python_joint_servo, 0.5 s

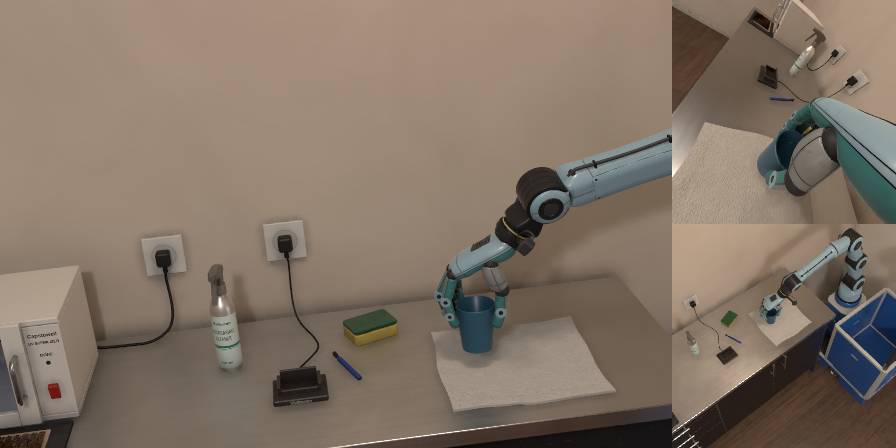R joints -90 13 5 86 -17 42 28, 278 722 103, 0 1 -100, 33 94 1, 55, tips 19 18 148, 26 89 149, 4 93 149, -15 86 145, -33 87 130. Camera -1279 1008 921, 93 -3 -36, -7 -99 -10
arm.servo_j([-1.563, 0.221, 0.084, 1.494, -0.293, 0.733, 0.488])
arm.gripper.move(0.055)
arm.move_thumb(0.019, 0.018, 0.148)
arm.move_index(0.026, 0.089, 0.149)
arm.move_middle(0.004, 0.093, 0.149)
arm.move_ring(-0.015, 0.086, 0.145)
arm.move_little(-0.033, 0.087, 0.130)

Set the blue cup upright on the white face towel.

arm.servo_j([-1.534, 0.063, 0.138, 1.700, -0.174, 0.608, 0.285])
arm.gripper.move(0.040)
arm.move_thumb(0.018, 0.033, 0.146)
arm.move_index(0.025, 0.081, 0.148)
arm.move_middle(0.005, 0.086, 0.148)
arm.move_ring(-0.015, 0.084, 0.144)
arm.move_little(-0.033, 0.088, 0.130)
